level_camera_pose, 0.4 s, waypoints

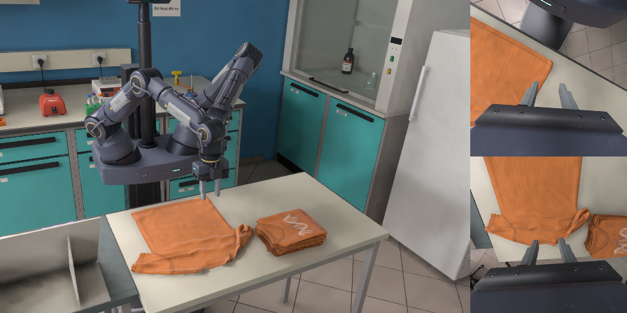R -39 687 1145, 2 100 0, 87 -2 50, 41. L -50 734 1418, -7 99 11, 63 -4 77, 42. Base. Camera 898, 3 43 90, 100 -6 0
R490672536502600500587498550041 L487683605493599511563496577042 B500500500

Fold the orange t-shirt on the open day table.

R507687548506600498600494506036 L485695610491598515579498561040
